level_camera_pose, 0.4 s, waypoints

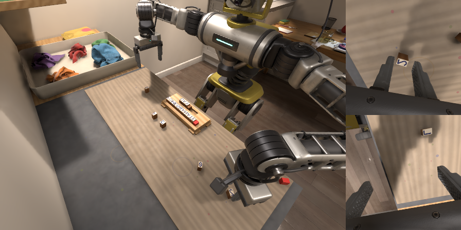R -105 381 713, 0 100 0, -78 0 -63, 110. L 172 452 143, 0 100 0, -20 0 98, 31. Base. Camera 513, 1 73 68, 100 -2 0
R474595428500600500422500437110 L543613286500600500480500598031 B500500500

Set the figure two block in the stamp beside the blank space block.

L543619286500600500480500598031
